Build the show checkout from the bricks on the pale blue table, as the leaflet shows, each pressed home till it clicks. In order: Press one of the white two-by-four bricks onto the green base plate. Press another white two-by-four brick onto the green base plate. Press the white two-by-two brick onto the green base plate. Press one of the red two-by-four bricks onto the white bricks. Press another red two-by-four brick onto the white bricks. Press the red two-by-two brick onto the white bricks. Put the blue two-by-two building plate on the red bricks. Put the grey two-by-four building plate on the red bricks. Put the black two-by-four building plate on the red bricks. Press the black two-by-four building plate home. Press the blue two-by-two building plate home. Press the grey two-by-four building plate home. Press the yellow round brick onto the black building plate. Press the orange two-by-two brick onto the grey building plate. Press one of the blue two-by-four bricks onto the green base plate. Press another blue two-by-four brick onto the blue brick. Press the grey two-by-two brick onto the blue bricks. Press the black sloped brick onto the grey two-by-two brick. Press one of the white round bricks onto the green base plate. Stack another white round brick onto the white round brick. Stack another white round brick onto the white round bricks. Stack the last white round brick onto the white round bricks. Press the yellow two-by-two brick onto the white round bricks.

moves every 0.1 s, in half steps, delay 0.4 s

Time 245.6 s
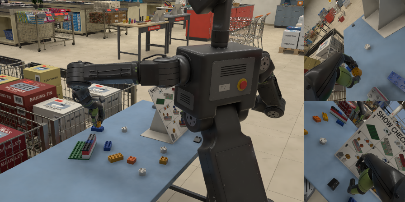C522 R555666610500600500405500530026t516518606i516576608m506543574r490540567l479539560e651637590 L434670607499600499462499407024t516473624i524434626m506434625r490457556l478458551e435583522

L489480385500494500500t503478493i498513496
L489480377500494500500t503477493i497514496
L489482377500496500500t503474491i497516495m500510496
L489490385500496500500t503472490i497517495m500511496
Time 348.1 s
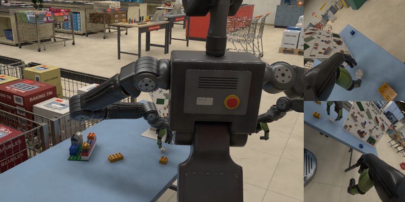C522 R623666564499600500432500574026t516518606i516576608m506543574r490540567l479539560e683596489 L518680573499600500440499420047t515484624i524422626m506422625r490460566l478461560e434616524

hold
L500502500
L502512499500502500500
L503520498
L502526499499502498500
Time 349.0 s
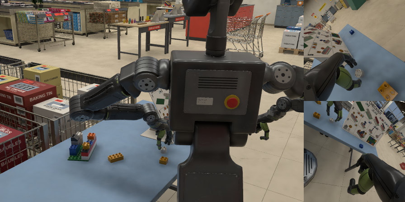C522 R623666564499600500432500574026t516518606i516576608m506543574r490540567l479539560e683596489 L518683573499600500439499421047t515484624i524422626m506422625r490460566l478461560e434617524

hold
L497500500t500488500i500513500m500512500
L497502500
Lt500489500i500514499m500512500
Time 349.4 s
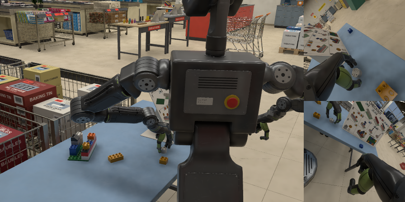C522 R623666564499600500432500573026t516518606i516576608m506543574r490540567l479539560e683596489 L518686573499600499439499421047t515484624i524422626m506422625r490460566l478461560e435618524

L500500500t500491500
Lt501495499i499504499m500502499
L499496498t502483495i498508498m500506497r500500498l501499498
L497472500t503473489i497514495m500512494r500500497
L491444502500502500500t503471489i497516494m500513494l501500497
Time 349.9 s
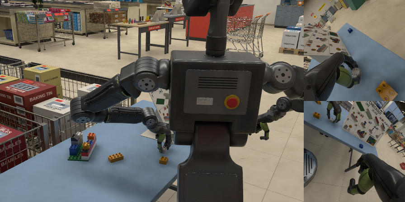C522 R623666564499600500432500574026t516518606i516576608m506543574r490540567l479539560e683596489 L518686573499600500439499421026t515475625i525434626m506433626r490460566l478461560e435618524

L461430505500508500500t503470489i497518494m499515494r500500497l501500497
L425432508500512500500r500500497
L397448511500514500500r500500497l500500498
L383468512500516500500r500500497l500500498
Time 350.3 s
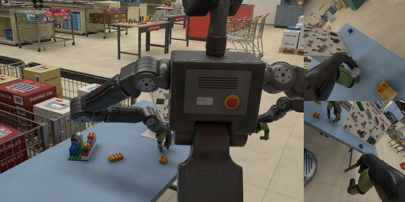C522 R623666564499600500432500574026t516518606i516576608m506543574r490540567l479539560e683596489 L518682573499600500439499421024t515473624i524435626m506434625r490460564l479460558e433615524

L381482513500514500500
L387486514500514500500r500499497l500499498
L391488513500514500500
L394488514500512500500
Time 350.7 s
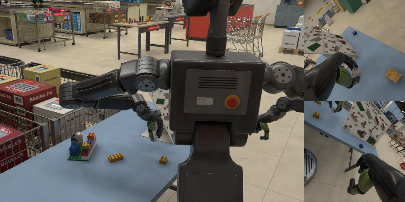C522 R623666564499600500432500573026t516518606i516576608m506543574r490540567l479539560e683596489 L501670575499600500432499427024t515474624i523435626m505435625r490460560l479461555e422594517

L391490513500512500500r500499499l500499499
L387490514499514498500
L383488515499516498500
L382488518500516500500r500499499l500499499
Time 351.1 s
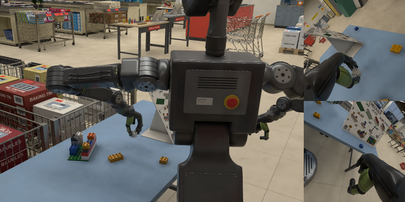C522 R623666564500600500432500574026t516518606i516576608m506543574r490540567l479539560e683596489 L474667579499600500424499435024t515474624i523435626m505435625r490459557l478460552e418581509

L382492518500516500500
L382494518500516500500
L383496515501514502500
L390498514501514502500
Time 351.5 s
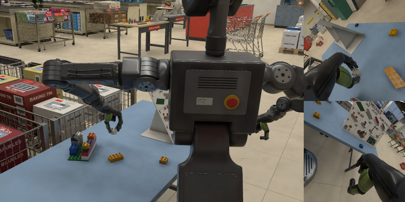C522 R623666564500600500432500574026t516518606i516576608m506543574r490540567l479539560e683596489 L452665581499600500419499442024t515474624i523435626m505435625r490458557l478459552e418578507

L412506510500512500500
L442516507500508500500
L471520502500504503500
L490510500500502503500
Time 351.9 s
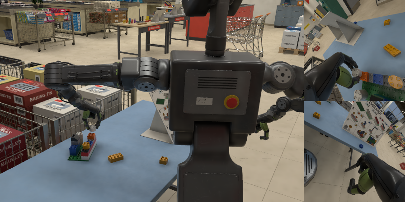C522 R623666564500600500432500574026t516518606i516576608m506543574r490540567l479539560e683596489 L424664585500600501412500452024t515474624i523435626m505435625r490458556l478458551e419583512

hold
hold
hold
hold
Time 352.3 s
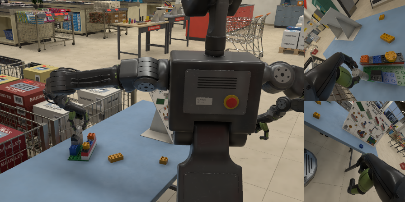C522 R623666564500600500432500574026t516518606i516576608m506543574r490540567l479539560e683596489 L415668586500600501410500456024t515474624i523435626m505435625r490458556l478458551e421589518

hold
Lt502469488m501513495r499499500
L503496498
hold
Lt503470489
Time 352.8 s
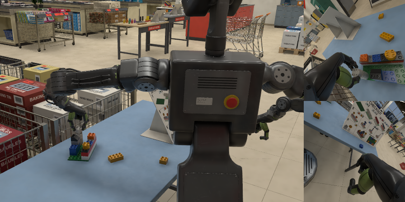C522 R623666564500600500432500573026t516518606i516576608m506543574r490540567l479539560e683596489 L415668586500600501410500456024t515474624i523435626m505435625r490458556l478458551e421589518

hold
hold
L500500500499498498500
L500500500496496495500
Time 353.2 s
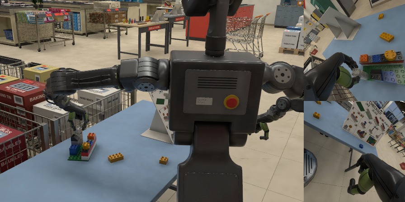C522 R623666564500600500432500574026t516518606i516576608m506543574r490540567l479539560e683596489 L416668586500600501410500456024t514473624i524435626m507434625r489457556l478458551e421589517

L502500499
L502502499499498498500
hold
hold
hold
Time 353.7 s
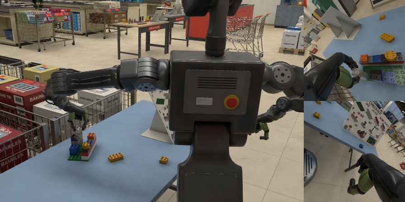C522 R623666564500600500432500574026t516518606i516576608m506543574r490540567l479539560e683596489 L415668586502600499411501454024t514473624i524435626m507434625r489457556l478458551e421590518

L502500499501500502500t505470489m499514494
L502502499
L500504497
L500504497e501492502
L503504498e500494503
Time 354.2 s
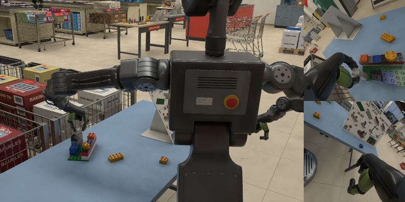C522 R623666564500600500432500574026t516518606i516576608m506543574r490540567l479539560e683596489 L416668586502600499411501454024t514473624i524435626m507434625r489457556l478458551e421590518

L500504497
L500504497
hold
hold
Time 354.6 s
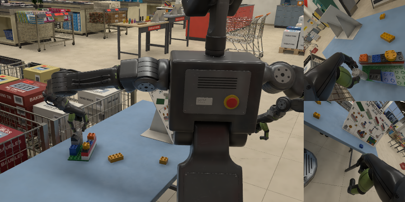C522 R623666564500600500432500574026t516518606i516576608m506543574r490540567l479539560e683596489 L416669586501600499411501454024t514474624i524435626m506435625r489457556l478458551e421589519

L500510497
L500516497
L500520497498500501500
L499520496
L499520496
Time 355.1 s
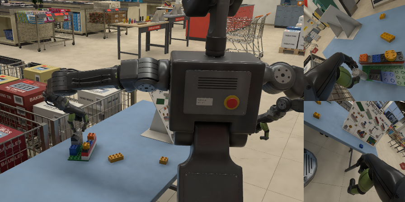C522 R623666564500600500432500574026t516518606i516576608m506543574r490540567l479539560e683596489 L415670586502600500411501454024t514474624i524435626m506435625r489457556l478458551e421590519

L499518496
L500508497
L502500499
L502498499
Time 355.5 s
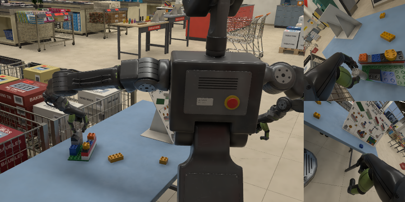C522 R623666564499600500432500573026t516518606i516576608m506543574r490540567l479539560e683596489 L416671586501600500411501454024t514473624i524436626m506435625r489457556l478458551e422590519

hold
hold
L502496499t503477493i498513496m500511496
L500494497t501492498i499504499m500504499
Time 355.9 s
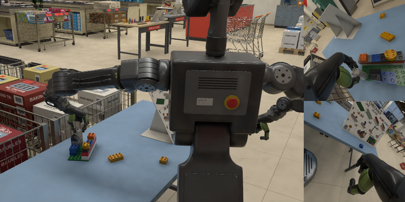C522 R623666564500600500432500574026t516518606i516576608m506543574r490540567l479539560e683596489 L416670586501600499411501454024t514474624i524436626m506435625r489457556l478458551e421590519

L502492499t500501500i500499500m500499500
L502486499t500503500i500497500m500497500
L500462500t500504500i500495500m500495500
L508444497t500511499i500487499m500487499r500502503l501502503
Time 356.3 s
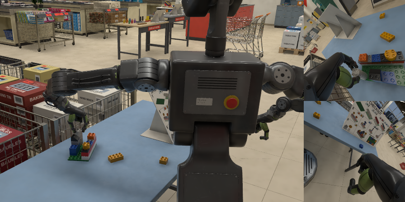C522 R623666564500600500432500574026t516518606i516576608m506543574r490540567l479539560e683596489 L416670586501600499411500454024t514474624i524435626m506435625r489457556l478458551e421590519

L547462482500508500500t500508500i500490500m500490500r501503504l500501503
L588492467500518500500m500495500r500502507l500501504
L612508459500524500500t501500500i500499500l500501502
L617512458500526500500t501499500r500500504l501502504
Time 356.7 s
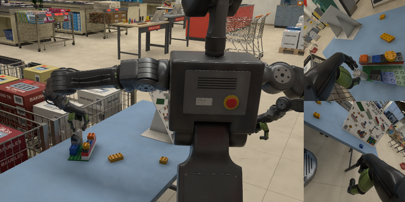C522 R623666564500600500432500573026t516518606i516576608m506543574r490540567l479539560e683596489 L416663586501600499411500454037t514480624i524428626m506428625r489458557l478458552e420586516

L618516457502528499500l501501504
L617516455502528499500r500500502l501501503
L619516454500528500500
L620516455500528500500r500500501l500500501
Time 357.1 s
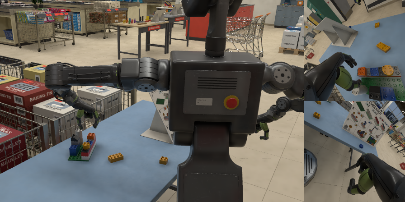C522 R623666564500600500432500573026t516518606i516576608m506543574r490540567l479539560e683596489 L434663579500600499406500466048t515485624i524422626m506422625r490460563l478460555e418580509

L618516457502528499500
L618516457502528499500
L618516457500528500500
L617518455500528500500e513542540
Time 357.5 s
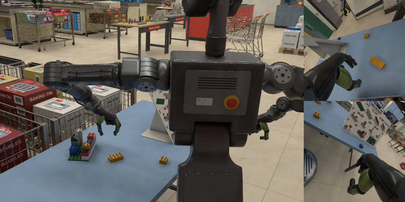C522 R623666564500600500432500574026t516518606i516576608m506543574r490540567l479539560e683596489 L460667570500600499401499486047t515484624i524422625m506423625r490460566l479461559e418581509

L615518456502528499500
L613518460502528499500
L609520458499526498500
L597520463500524500500
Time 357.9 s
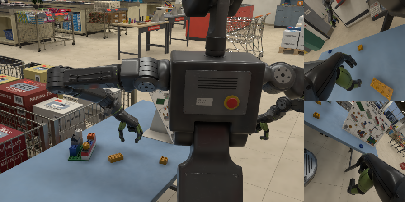C522 R623666564500600500432500574026t516518606i516576608m506543574r490540567l479539560e683596489 L485671560499600500400499508047t515484624i524422625m506423625r490460566l478461560e420589516

L575522472502520499500
L547522482502514499500
L521514491
L505506496
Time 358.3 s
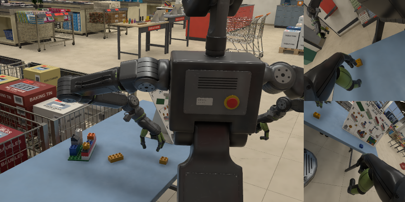C522 R623666564500600500432500574026t516518606i516576608m506543574r490540567l479539560e683596489 L509676552500600500404500527047t515484624i524422625m506423625r490460566l478461560e428603527

hold
hold
hold
hold
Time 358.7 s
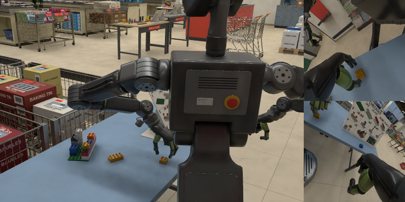C522 R623666564499600500432500574026t516518606i516576608m506543574r490540567l479539560e683596489 L518680549500600501407499535047t515484624i524422625m506423625r490460566l478461560e431608531

hold
L497498500
hold
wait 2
L500510500498502501500
